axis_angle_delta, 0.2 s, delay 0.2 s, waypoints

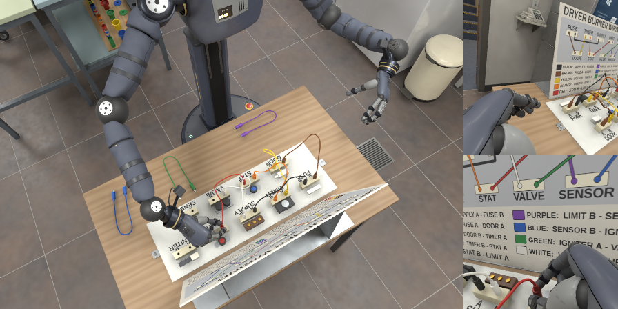R 640 -356 61, 5 72 -69, 100 0 7, 1, tips 15 36 124, 16 58 125, 7 45 63, -10 43 56, -22 42 51. L 539 236 139, -16 -79 -59, -96 25 -9, 96, tips 15 12 123, 21 -106 124, 4 -106 125, -13 -107 122, -28 -104 102. Camera 941 -442 1131, -42 20 -89, 51 86 -4

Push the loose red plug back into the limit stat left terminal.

right position: -0.2 0.1 -0.2; rotation: -0.22 0.94 0.26 0.2; gripper: 0.0; thumb: 0.1 0.9 -0.3; index: 0.1 -0.8 -0.3; ring: 0.0 0.0 0.0; little: 0.0 0.0 0.0
left position: 0.0 0.0 0.0; rotation: -0.12 -0.99 0.06 0.2
